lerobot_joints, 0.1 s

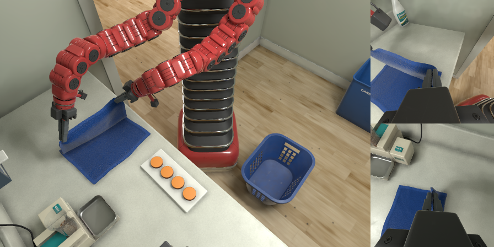R joints 3 12 33 16 48 -27 4, 596 -570 1052, 40 -29 -87, -56 -83 2, 4. L joints -33 14 -8 16 33 -28 -62, 415 -396 1048, -22 -73 -64, -96 29 0, 3. Torso joints 865. Camera 1108 -83 1846, -58 -4 -81, -1 100 -5
{"right_j1.pos": 2.6, "right_j2.pos": 12.2, "right_j3.pos": 32.5, "right_j4.pos": 15.7, "right_j5.pos": 48.2, "right_j6.pos": -27.4, "right_j7.pos": 4.4, "right_grip.pos": 5, "left_j1.pos": -32.7, "left_j2.pos": 14.2, "left_j3.pos": -7.8, "left_j4.pos": 16.2, "left_j5.pos": 33.0, "left_j6.pos": -28.4, "left_j7.pos": -61.6, "left_grip.pos": 3, "t1.pos": 865.5}

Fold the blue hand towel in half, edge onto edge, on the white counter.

{"right_j1.pos": 1.1, "right_j2.pos": 9.5, "right_j3.pos": 29.8, "right_j4.pos": 16.7, "right_j5.pos": 42.3, "right_j6.pos": -23.7, "right_j7.pos": 15.4, "right_grip.pos": 0, "left_j1.pos": -32.2, "left_j2.pos": 14.6, "left_j3.pos": -6.2, "left_j4.pos": 14.5, "left_j5.pos": 33.1, "left_j6.pos": -27.6, "left_j7.pos": -65.7, "left_grip.pos": 7, "t1.pos": 863.7}
